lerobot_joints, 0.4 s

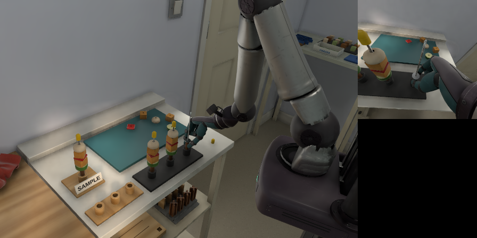R joints 7 38 -21 141 -33 -49 58, 415 -75 55, 27 39 -88, 83 -56 1, 2, tips 17 34 124, 16 58 126, 7 45 63, -10 43 56, -22 42 50. Torso joints 680. Camera 158 738 710, 29 -78 -55, -91 -40 9
{"j1.pos": 6.8, "j2.pos": 37.7, "j3.pos": -21.0, "j4.pos": 141.4, "j5.pos": -32.8, "j6.pos": -48.8, "j7.pos": 58.3, "grip.pos": 2, "thumb_x.pos": 16.9, "thumb_y.pos": 34.3, "thumb_z.pos": 124.1, "index_x.pos": 15.8, "index_y.pos": 57.9, "index_z.pos": 125.5, "middle_x.pos": 6.6, "middle_y.pos": 44.8, "middle_z.pos": 63.0, "ring_x.pos": -10.3, "ring_y.pos": 42.9, "ring_z.pos": 55.9, "little_x.pos": -21.9, "little_y.pos": 41.9, "little_z.pos": 50.5, "t1.pos": 679.9}

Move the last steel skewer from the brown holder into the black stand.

{"j1.pos": 6.8, "j2.pos": 38.7, "j3.pos": -20.8, "j4.pos": 141.2, "j5.pos": -32.2, "j6.pos": -49.5, "j7.pos": 57.9, "grip.pos": 0, "thumb_x.pos": 18.4, "thumb_y.pos": 45.9, "thumb_z.pos": 120.3, "index_x.pos": 18.0, "index_y.pos": 46.8, "index_z.pos": 121.7, "middle_x.pos": 6.6, "middle_y.pos": 44.9, "middle_z.pos": 63.0, "ring_x.pos": -10.4, "ring_y.pos": 43.2, "ring_z.pos": 55.8, "little_x.pos": -21.5, "little_y.pos": 41.9, "little_z.pos": 50.3, "t1.pos": 679.9}
